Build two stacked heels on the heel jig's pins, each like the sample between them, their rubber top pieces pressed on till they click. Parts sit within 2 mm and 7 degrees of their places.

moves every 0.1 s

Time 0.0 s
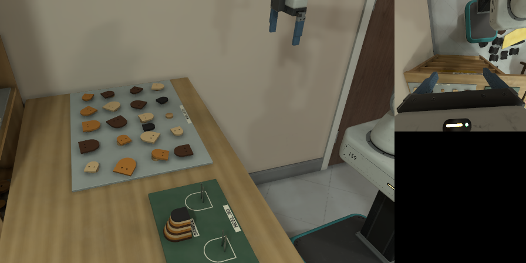C536 R564595509500600501541500409110e635519461

R499501497
R501501489
R504501474
R507500458
R510500447
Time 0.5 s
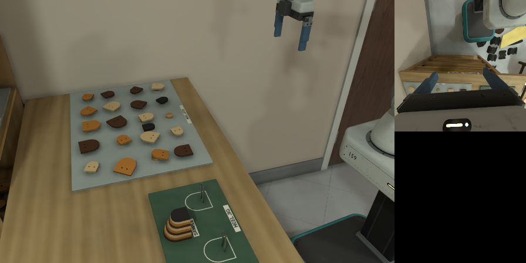C536 R567595496500600501541501409110e641519457

R511501441
R511501438
R511501439
R510501442
R509501450
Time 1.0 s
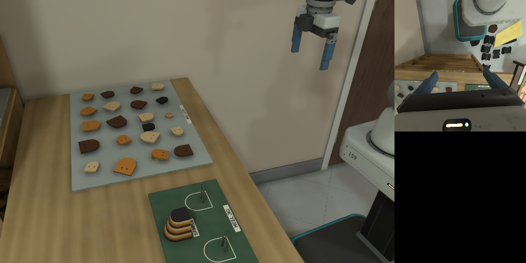C536 R573595465500600502541502409110e656520455

R507501459
R504501473
R501501488
hold
hold
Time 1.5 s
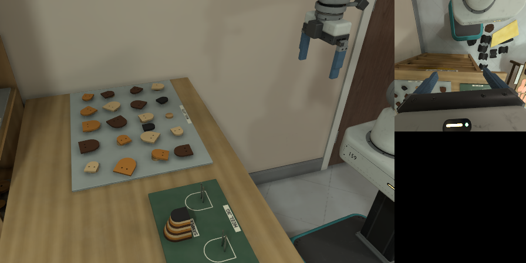C536 R575595456500600501541501409110e659520457

hold
hold
hold
R497501498
hold
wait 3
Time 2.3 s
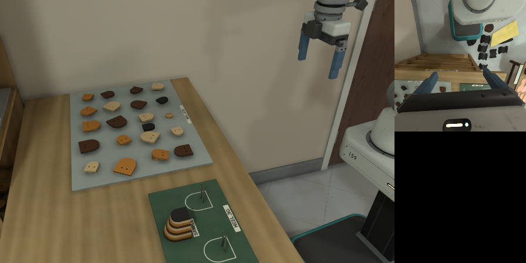C536 R575595456500600501541501409110e658520457

B500500496
B500500490
B500500481
B500500468
B499500457
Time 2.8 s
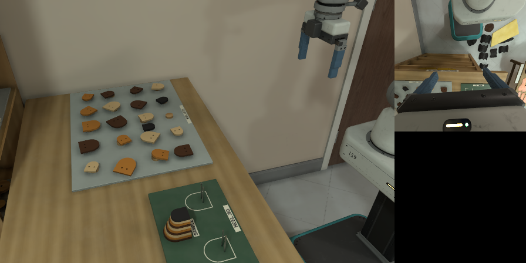C536 R575595458500600501539501408110e658520457

R497501500 B500500447
B501501438
B501501429
B501502421
B501503412
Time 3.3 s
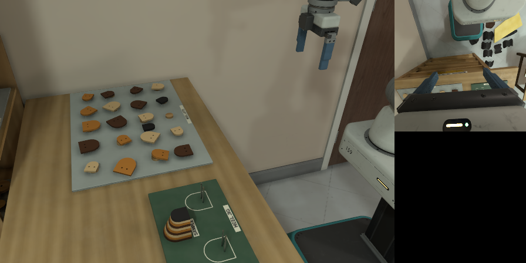C536 R575595471500600501525501403110e657520458

R498501501 B500504405
B500505397
B500506391
B501507386
B501508382
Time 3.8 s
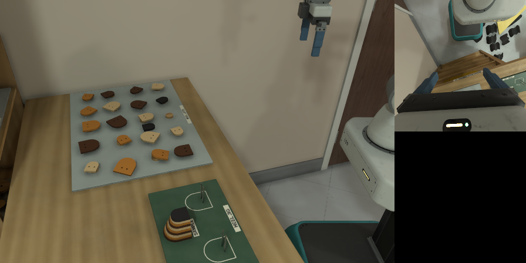C536 R580595493500600501499501400110e656520459

R499500500500501500500 B501509378
R499500500 B500511374
B500512369
B500513369
B500520384
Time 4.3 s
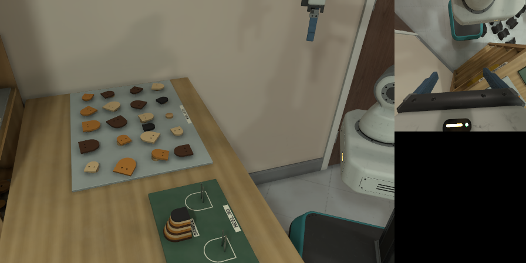C536 R589598526502600498465499406110e658521460

B500520391
B498510414
B497512414
B495518421
R507495484 B502514418
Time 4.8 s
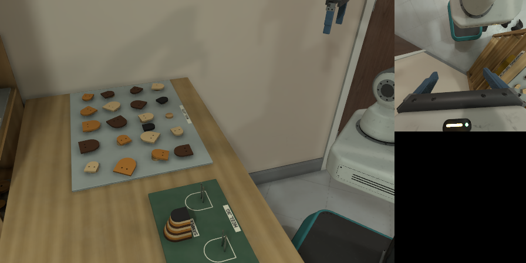C536 R610595531501600501440501420110e660522452

B503514403
B487519405
B487515419
B503509431
R513503512498500501500 B497511428
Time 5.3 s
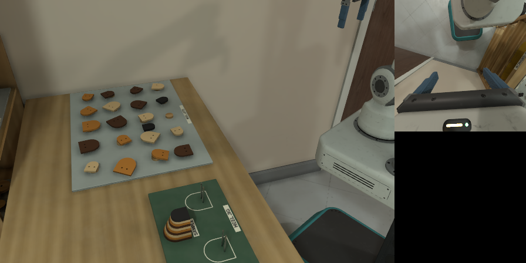C536 R630596546500600500422500437110e654523451

B486514436
B499506464
B501504469
B499506469
R489499493501499499500 B503504476
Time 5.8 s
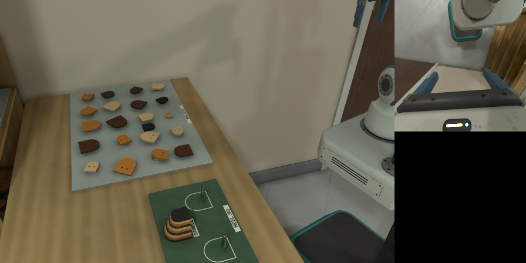C536 R641595541500600500414500448110e653523447

hold
B507505484
R488502501 B514505487
B524505488
B531504488
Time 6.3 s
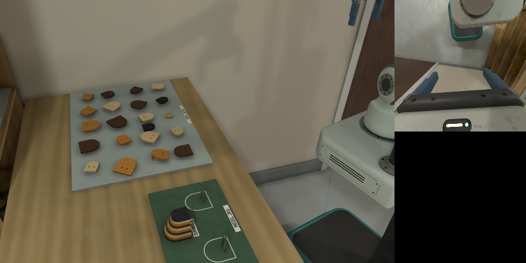C536 R638595548501600500414500449110e651522456

B538504488
B544503487
B549503487
B552502487
B553502487
